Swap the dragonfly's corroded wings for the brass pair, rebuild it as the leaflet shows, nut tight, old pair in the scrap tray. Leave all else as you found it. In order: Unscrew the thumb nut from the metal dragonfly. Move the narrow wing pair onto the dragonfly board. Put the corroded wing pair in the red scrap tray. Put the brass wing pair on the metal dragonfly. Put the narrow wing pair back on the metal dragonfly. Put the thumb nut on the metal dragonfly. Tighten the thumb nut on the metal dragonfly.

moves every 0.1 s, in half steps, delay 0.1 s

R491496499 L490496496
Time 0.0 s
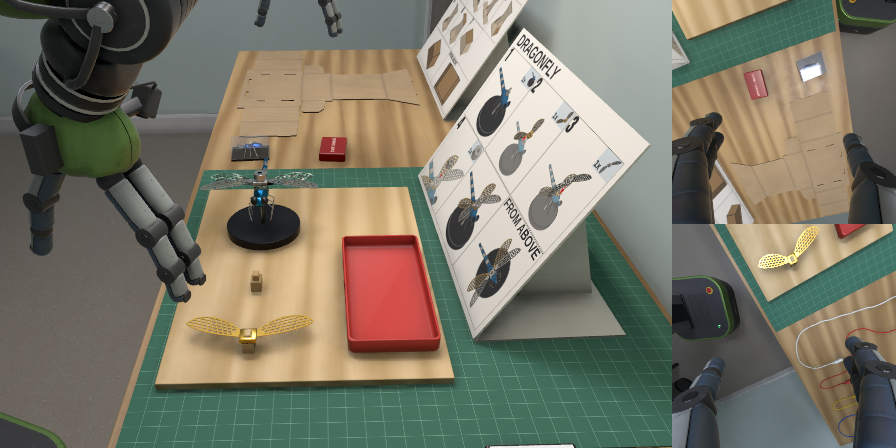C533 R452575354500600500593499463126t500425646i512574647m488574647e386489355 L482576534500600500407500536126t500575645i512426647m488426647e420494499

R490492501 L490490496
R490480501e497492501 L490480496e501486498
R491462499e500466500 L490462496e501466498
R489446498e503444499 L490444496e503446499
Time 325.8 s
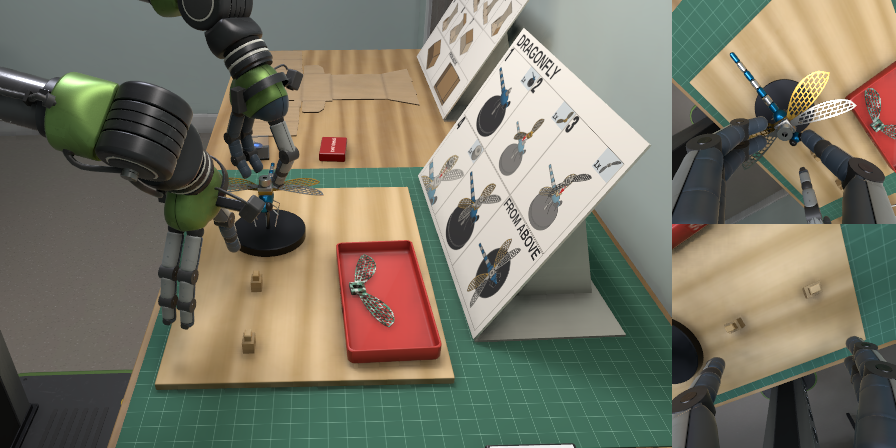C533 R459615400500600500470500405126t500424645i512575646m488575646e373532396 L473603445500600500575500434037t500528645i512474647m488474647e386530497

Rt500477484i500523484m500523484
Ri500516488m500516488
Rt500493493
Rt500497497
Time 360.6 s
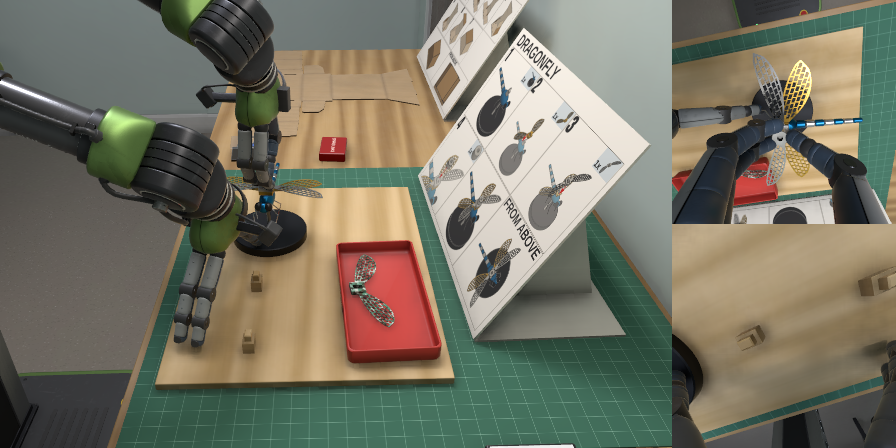C533 R463629409500600501470501405126t500395625i512602629m488601629e382532396 L474605445500600500527500596003t500510643i512496643m488485647e405519478

Rt500507506 L500498500500530500500t500479488i500506497
Rt500507506 L500498500501528498500
Rt500507506 L498498499501526498500
L498498499501522498500
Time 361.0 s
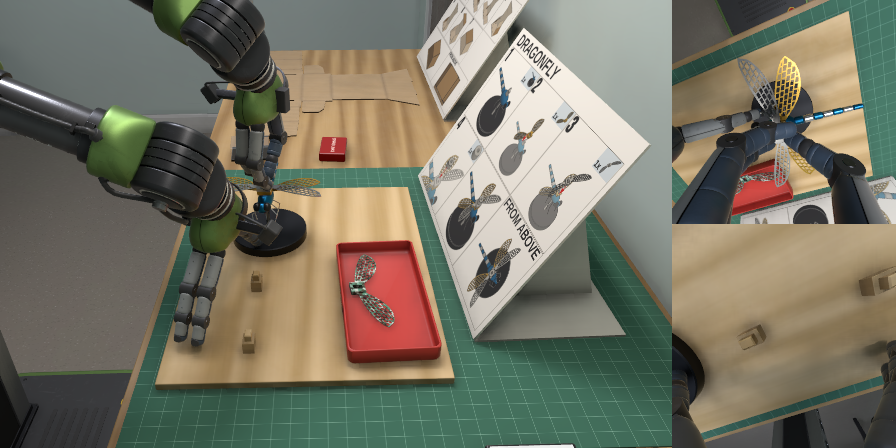C533 R463629410500600501470501405126t500396626i512602629m488601629e382531396 L474605445500600499543501590000t500508642i512504639m488484647e402521480

Lt500481491i500503499m500528487
hold
Rt500508506
hold
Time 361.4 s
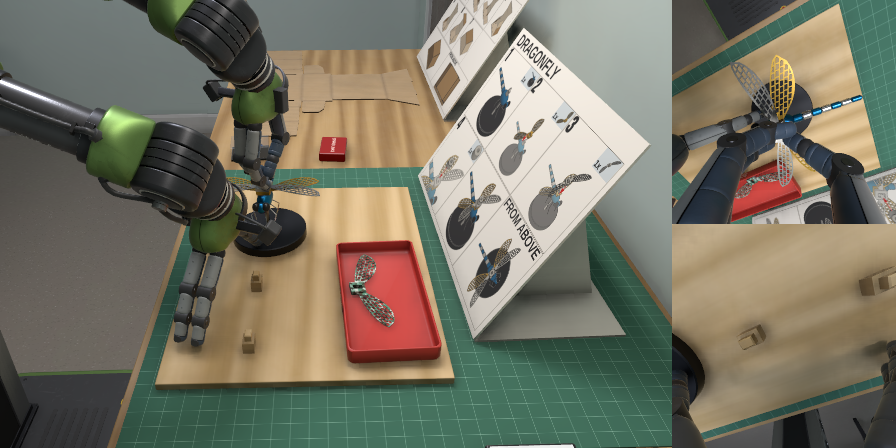C533 R463629410500600501470501405126t500396626i512602629m488601629e382532396 L474605445500600500550500587000t500507642i512504639m488484648e400522481

Lt500484492
Lt500486493i500502499m500527487
Lt500487494i500501500m500526488
Rt500505504 L499502502t500488495
L501502503i500500501m500525488
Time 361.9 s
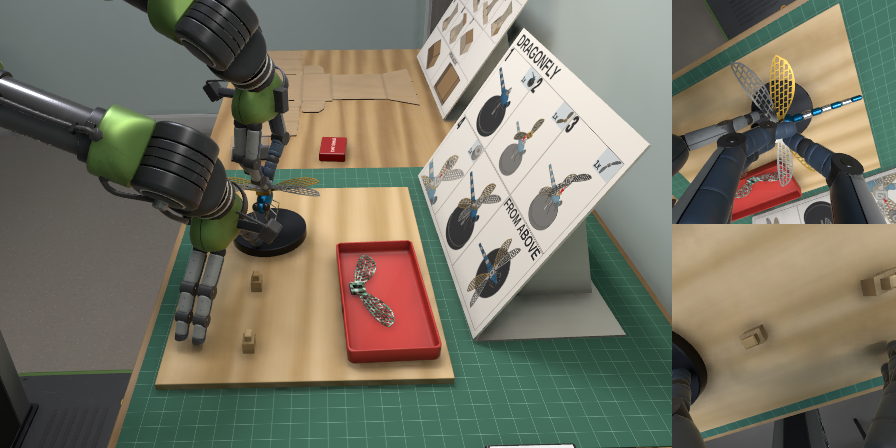C533 R463629410501600501470502405126t500398628i512602629m488601629e382532396 L474605445500600499549500587000t500507643i512504640m488484648e400522481

L502500504t500489496m500524489
Rt500505504 Lt500489496i500498501m500522491
Rt500505504 Lt500491496m500521491
Lt500492496i500497501m500520491
